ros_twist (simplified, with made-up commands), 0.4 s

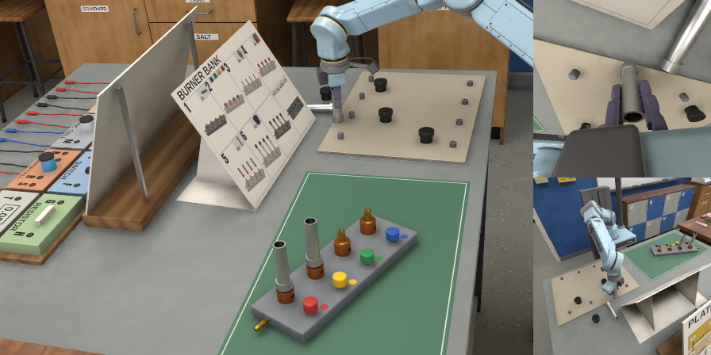R 664 -266 66, 0 0 -100, 43 -91 0, 22. Base. Camera 261 1320 860, 31 -80 -52, -95 -30 -11

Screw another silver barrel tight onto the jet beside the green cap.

twist: {linear: {x: -0.001, y: -0.002, z: 0.042}, angular: {x: 0.00, y: 0.00, z: 0.00}}
gripper: {position: 0.012}
cmd_vel: {linear: {x: 0.000, y: 0.000}, angular: {z: 0.000}}
